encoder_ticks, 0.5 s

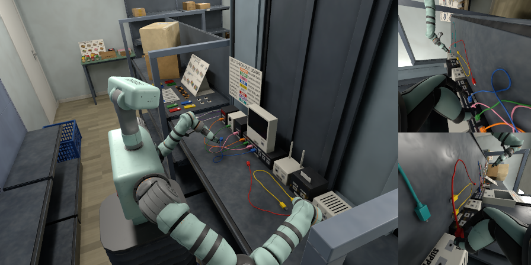R joints 35 54 -25 83 107 -58 -81, 583 -291 74, 71 0 -71, -1 100 0, 6, tips 13 26 104, 13 50 105, 5 38 53. L joints 12 23 11 130 82 -106 -36, 436 257 116, 67 17 -72, -25 97 0, 14, tips 13 -21 104, 13 -58 105, 5 -37 62. Torso joints 387. Base. Camera -9 -773 882, 27 80 -53, 93 -36 -7
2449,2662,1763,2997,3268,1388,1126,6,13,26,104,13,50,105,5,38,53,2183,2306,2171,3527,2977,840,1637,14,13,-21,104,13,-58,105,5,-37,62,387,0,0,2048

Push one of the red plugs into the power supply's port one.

2450,2661,1762,2999,3265,1389,1129,0,13,32,103,14,44,103,5,38,53,2183,2306,2171,3527,2977,840,1637,15,13,-21,104,12,-59,105,5,-37,62,387,0,0,2048
